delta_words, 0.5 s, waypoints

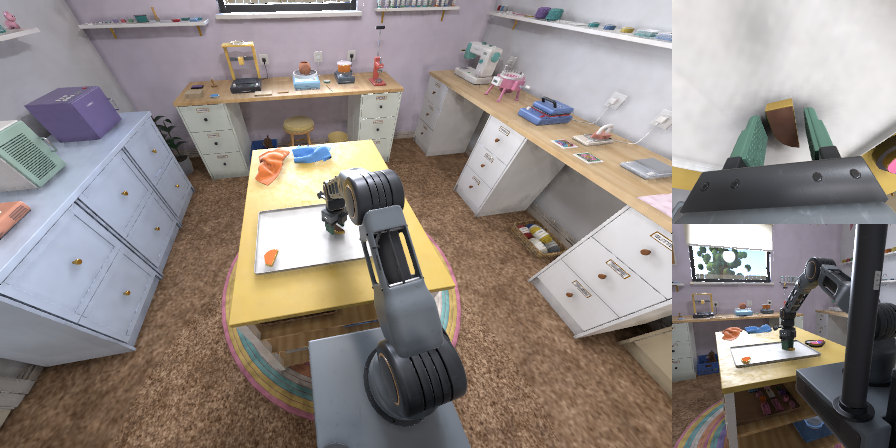R -4 675 594, 0 100 0, 69 0 72, 48. Base. Camera 701, 0 74 67, 100 0 0

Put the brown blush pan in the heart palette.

R close 8 B500500500
